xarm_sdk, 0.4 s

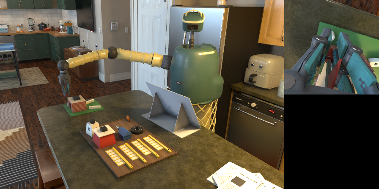R 904 -608 111, 0 -2 -100, -96 27 -1, 12. Base. Camera 1781 1099 797, -67 -65 -36, -70 72 0
arm.set_servo_cartesian([903.9, -608.0, 111.3, -179.7, -1.4, -105.5])
arm.set_gripper_position(89)
base.move(0.0, 0.0, 0.0)

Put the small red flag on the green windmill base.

arm.set_servo_cartesian([903.1, -609.1, 107.6, -179.7, -1.4, -105.4])
arm.set_gripper_position(0)
base.move(-0.1, 0.0, 0.0)
